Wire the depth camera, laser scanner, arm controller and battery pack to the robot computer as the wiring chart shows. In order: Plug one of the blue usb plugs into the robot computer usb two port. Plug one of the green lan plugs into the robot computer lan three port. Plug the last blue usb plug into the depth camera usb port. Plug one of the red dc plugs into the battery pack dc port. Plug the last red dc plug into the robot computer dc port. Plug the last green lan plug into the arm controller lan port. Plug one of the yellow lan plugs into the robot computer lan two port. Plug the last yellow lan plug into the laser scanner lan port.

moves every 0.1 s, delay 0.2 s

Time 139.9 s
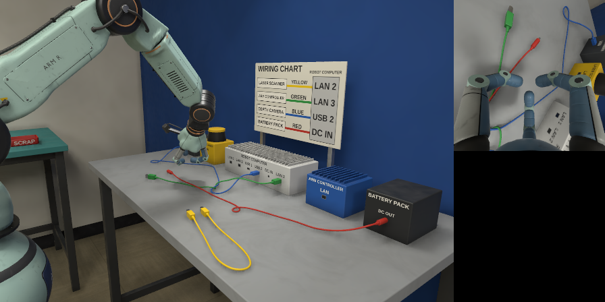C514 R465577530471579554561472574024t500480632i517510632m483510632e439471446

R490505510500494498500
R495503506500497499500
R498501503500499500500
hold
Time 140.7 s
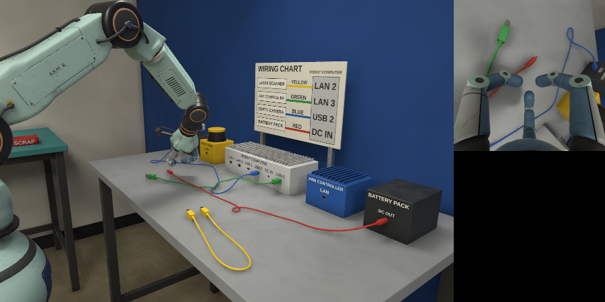C514 R457580539466581548548470583024t500480632i517510632m483510632e437477453

R488515511
R488517512
R490516511500500499500
R493514508
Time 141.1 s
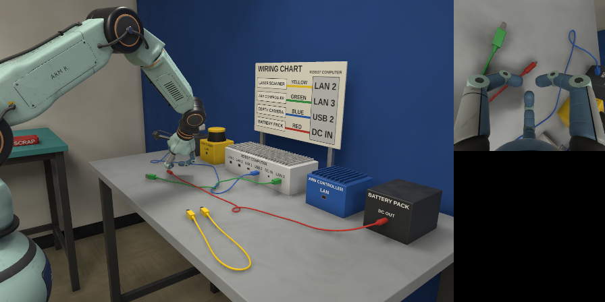C514 R453585543466581548547471583024t500480632i517510632m483510632e436480456

R494512506500499500500
R497510504
R499507503
hold
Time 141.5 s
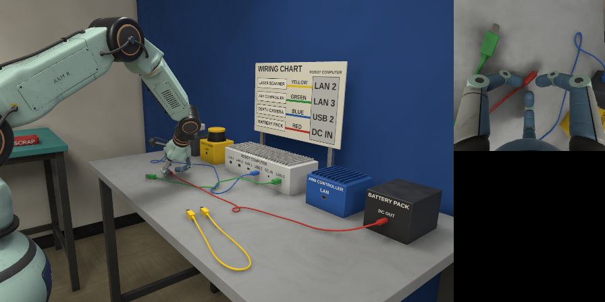C514 R449592547466581548546471584024t500480632i517510632m483510632e436485460

hold
hold
R500501500t500505500i496498500m504498500
R500502501
R500502501t500504500i496498500m504498500
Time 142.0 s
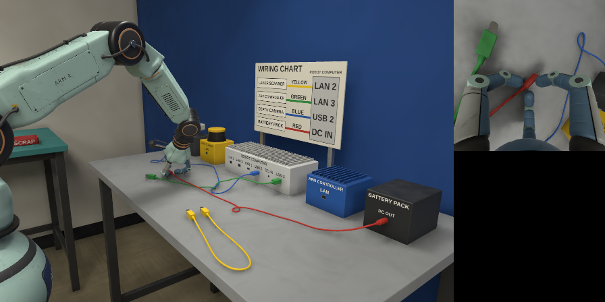C514 R449593547466581547546471584024t500480632i517510632m483510632e436486461

R500502500t500504501i496497500m504498500
R500502500i496497500m504498500
Rt500504500i496497500m504498500
Rt500498500i495498500m499500500
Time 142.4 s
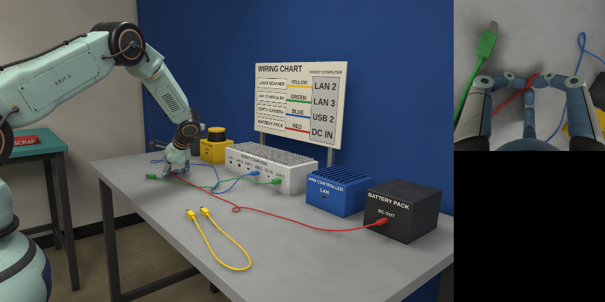C514 R449594547466581547546471584012t500486632i512507633m488507632e436486461

Rt500502498i497499498m502498498
Rt500504497i495498496m505497496
Rt500504498
Ri497498498
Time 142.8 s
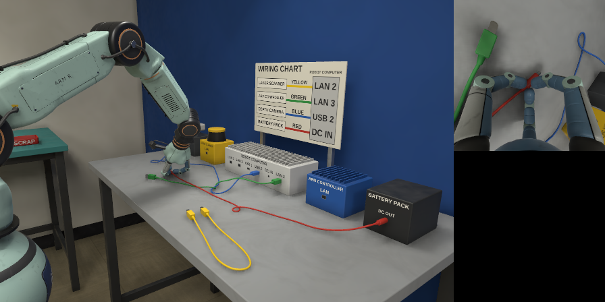C514 R449594547466581548546470584010t500486632i510505632m488507633e436486461

Rt500504498m505496497
Ri499499500m505496496
hold
hold
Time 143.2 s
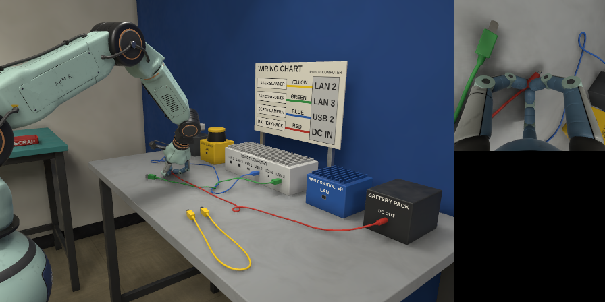C514 R449594547466581548546470584008t500487632i508505630m489507632e436486461

R500499501t500506496i497498499m507494494
R500496501t500507495i496498498m508493493
R500491501t500505496i497498499m506495495
R499487500t500505497i499499501m505495497
R499482500t500504498i497499499m505497497
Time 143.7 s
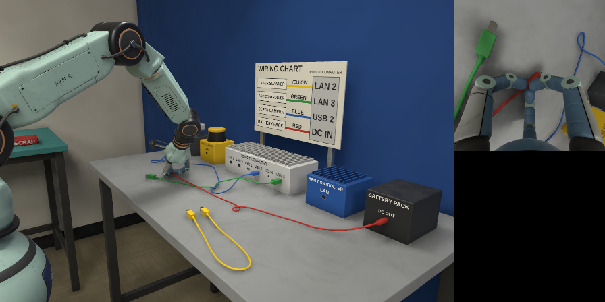C514 R449593548466581548546470584005t500488632i507504630m491506631e436486461

R500478501i497499499
R500479500t500504498m505496497
R500481500
R500485500
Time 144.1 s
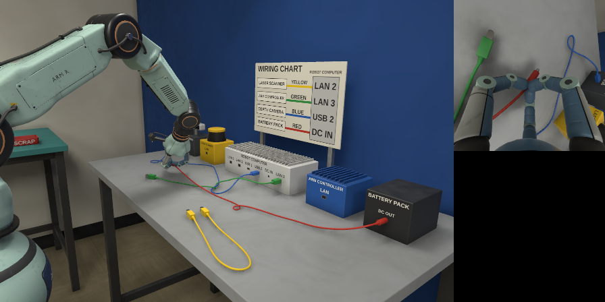C514 R449586548466581548546470584003t500489632i506503630m491506632e434481459

R500489500
R500495500
hold
hold
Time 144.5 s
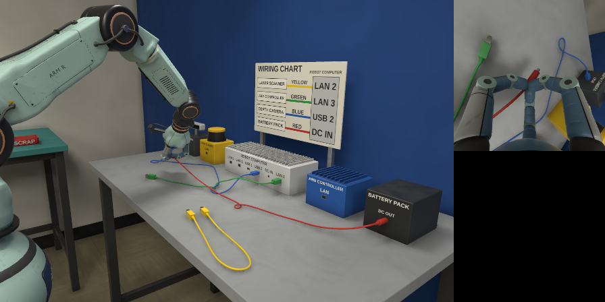C514 R449579548466581548546470584002t500490632i505503630m492506632e433478457

R503497498502503502500
R506493495505506504500
R511490491507510506500
R515488488509515508500
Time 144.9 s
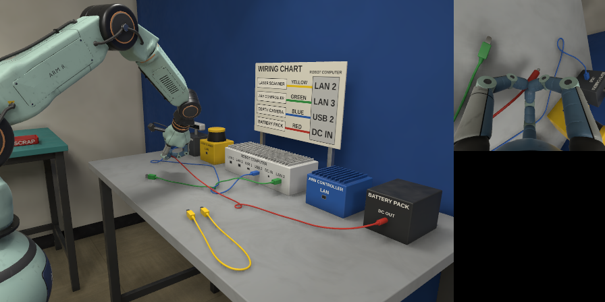C514 R449578547466580549548470582002t500490632i505503630m492506632e433477456

R521489482511520508500
R526490477511523507500
R531492473509525506500
R534495472507526504500
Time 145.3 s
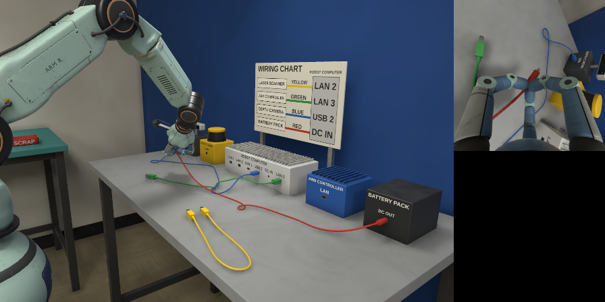C514 R456573543470569566568466565002t500490632i505503630m492506632e436471449

R537499469505527502500
R540501467504528500500t500505497i496498498m507495495
R542502467502528498500t500506496i495497497
R543505467500527498500t500507496m508494494
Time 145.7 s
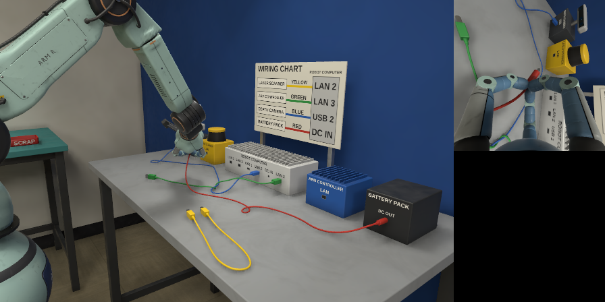C514 R471570530495559580589466530002t500490632i505503630m492506632e437465441

R543507469499526498500i494497496
R544508472498526497500m509494493
R543511474497525498500
R541512477497524498500
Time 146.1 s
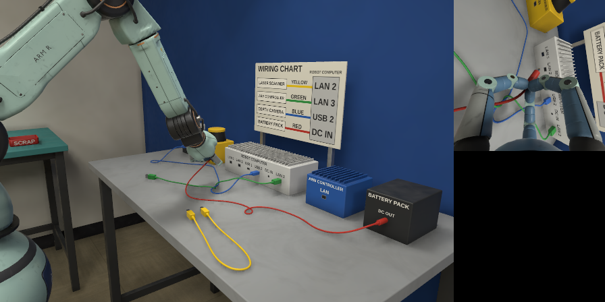C514 R491572516529558576593463493002t500490633i505503630m492506633e438463436

R539513481497523499500
R535514485497522500500
R530512490497519500500
R523510495498515501500
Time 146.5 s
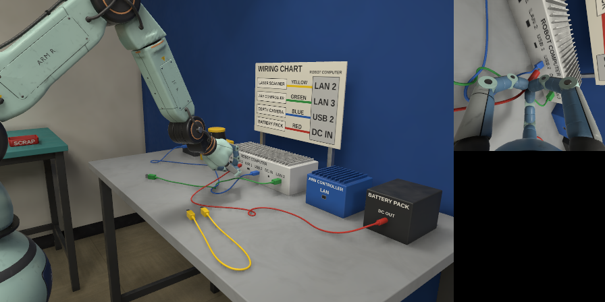C514 R510578505554560559584461463002t500490633i505503630m492506633e441466438

R516508499499511501500
R510505501500507500500
R506504500500505500500t500506496i495497497m508495494
R504503500t500505497i496498498m506495495
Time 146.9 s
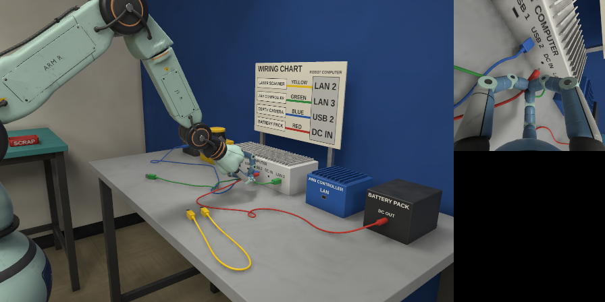C514 R521583501565563543574461445002t500490633i505503630m492506633e444471441

R501501500500501500500
R500500500
hold
hold
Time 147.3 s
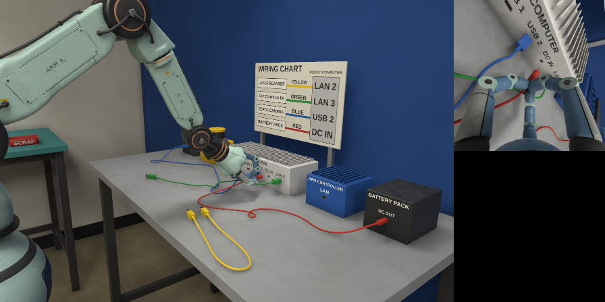C514 R523584501567563540571461442002t500490633i505503630m492506633e444473442

R502502502
R504503504
R506504505
R507504505
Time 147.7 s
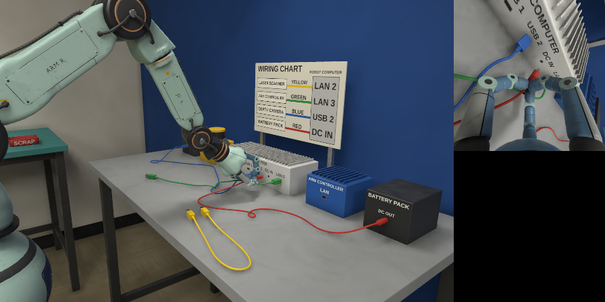C514 R523584501567563540571461442002t500490633i505503630m492506633e445473443

R506502504
R505500504
R504501503
R504501503
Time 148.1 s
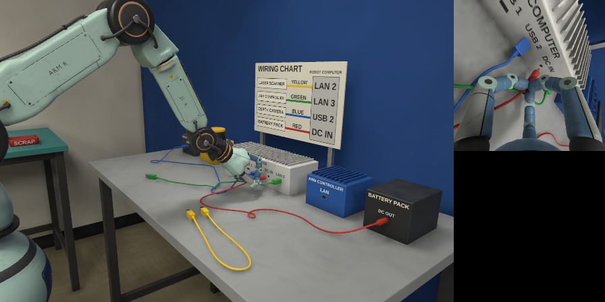C514 R526586503567563540571461442002t500490633i505503630m492506633e446476444

R504500502
R503500502
R503499501
R503499501501500499500
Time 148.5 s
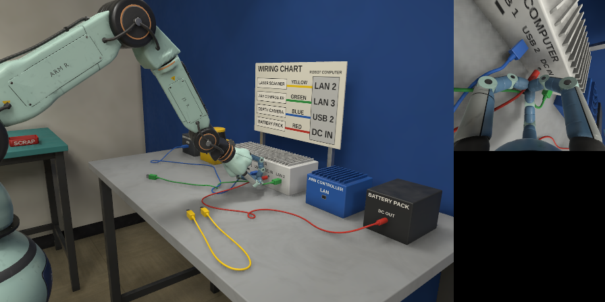C514 R527586504567563540571461442002t500490633i505503630m492506633e447477444

R503499501t500506496i495497497m508495494
R503499502501500499500t500507495i494497496m509494493
hold
R502499501
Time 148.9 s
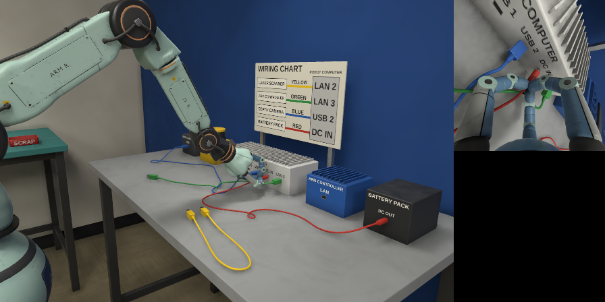C514 R528586505567562540571461442002t500490633i505503630m491506633e447477444

hold
hold
R503499502t500510492i490494492m513492489
R504499503t500512492i489493491m515491488
R506498503
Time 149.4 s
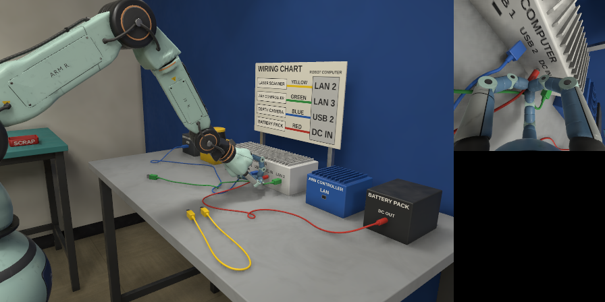C514 R528586505568562540571461442002t500490633i505503630m491505633e447477444

R506498504m515491487
R506499504t500512491i489493491
R507499504
R506500503
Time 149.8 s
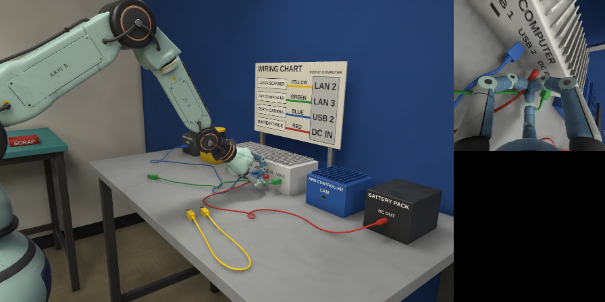C514 R529585505567562540571461442001t500490633i505503630m491505633e447478444

R505500503
R505499503
hold
R506499503
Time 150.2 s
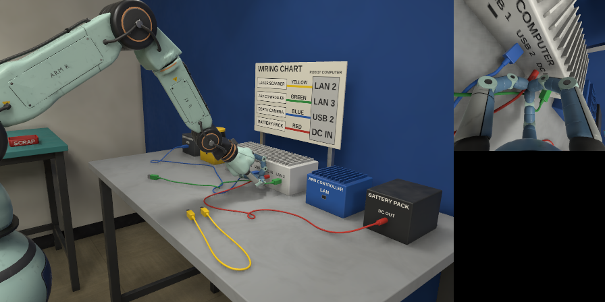C514 R529585506567562540571461442001t500490633i505503630m491505633e448478444

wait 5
R501500501
hold
R501500500
R500500499
hold
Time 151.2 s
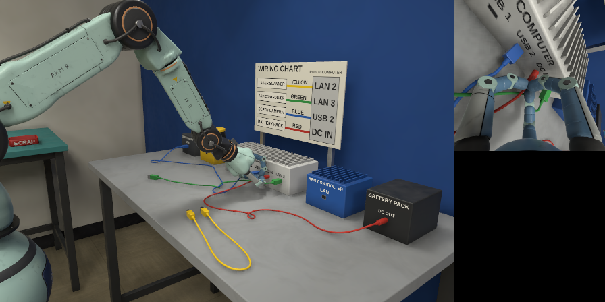C514 R529585506568562540571461441001t500490633i505502630m491505633e447478444

R499500499t500511492i490495492m513492489
Rt500509494i492496495m511493491
Ri492495494m512493491
Rt500510493i491495493m513492490
Rt500505495i496498496m508495493
R500499499t500497498i505503500m498500497
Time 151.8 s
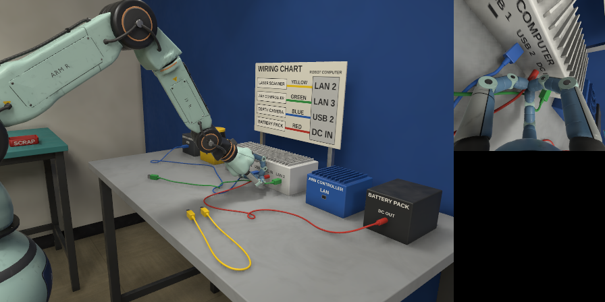C514 R529585505568561540571461441001t500490633i505503630m492505633e447478444

Rt500491500i512507502m492504499
Rt500490501m490505500
Rt500493501i508505502m491505502
Rt500498500m494504502
Rm496503501
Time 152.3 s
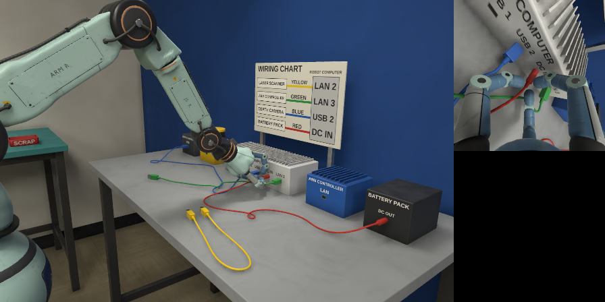C514 R529585505568562540571461441020t500481633i515508632m484508632e447478444

R500499500
R498496499m499502500
R496492498
R493486495m501501500
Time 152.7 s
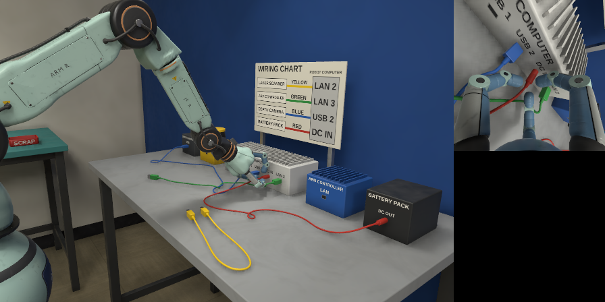C514 R529585505568562540571461441026t500480633i517510633m480511633e447477444

R489481492m502499500
R483475487
R478474484m502498500
R477478484
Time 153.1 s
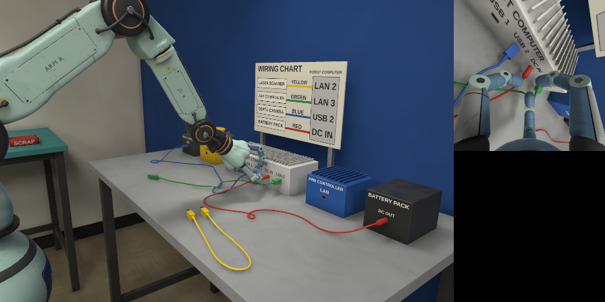C514 R525578502568561541571461441025t500480633i517510633m481511633e444472442

R479485486
R488492492
hold
hold
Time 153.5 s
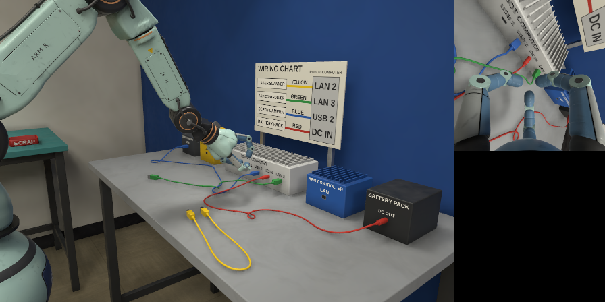C514 R516569496568561541571460441024t500480633i517510633m483510633e436461436

hold
hold
Rt500493506i506504506m494504506
Rt500474515i523513515m477513515
Rt500455515i538522515m462522515
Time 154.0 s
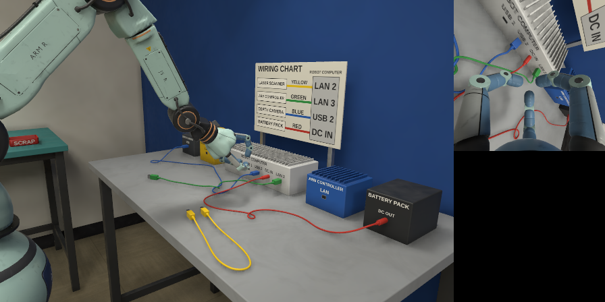C514 R515569496568561540571461441025t500480633i517510633m482510633e436460435

Rt500454507i544525507m456525507
Rt500465498m469518499
Ri517510497m483510497
Rt500492498
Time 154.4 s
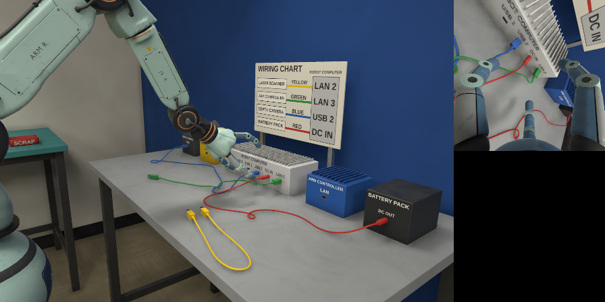C514 R515569496568561540571461441124t500431649i560535649m439535650e436460435

hold
hold
R498498500498498500500t500506501i495497500m505497500
R496496501495496501500t500513500i490494500m511494500
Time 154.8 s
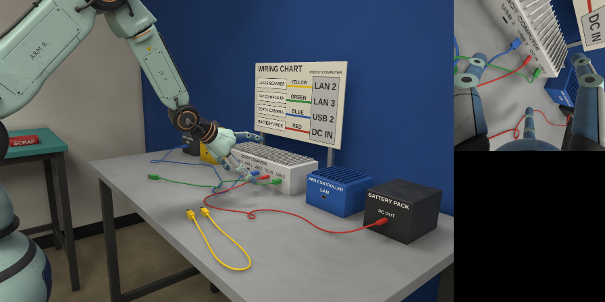C514 R515569496568561540571461441142t500418646i570541647m429541647e436460435

R494494503493493501500t500512500
R491493505492491502500t500509499i492495499m508495499
R487493506491488503500t500506499i491495499m509495499
R484493507490485503500t500505500i491495500m509495500
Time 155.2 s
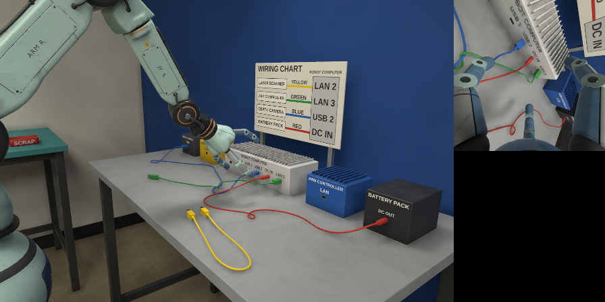C514 R513567497564565541576457451124t500431647i561535647m439535647e434459434

R481494508490484503500t500505500i490494500m510494500
R479496510491484504500t500506500i490494500m510494500
R478498510491483504500t500508500i490494500m510494500
R478500509492483504500t500508500i490494500m510494500
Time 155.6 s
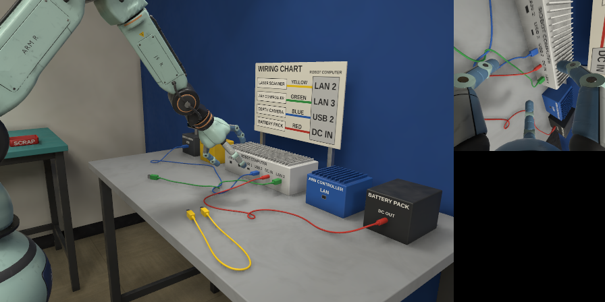C514 R505565500552574543586455475101t500438647i549528647m451528647e431455432

R478501510493483504500t500508500i490494500m510494500
R476501511495482504500t500508500i490494500m510494500
R475501512496482505500t500508500i489494500m511494500
R475501512496481505500t500512500i489494500m511494500
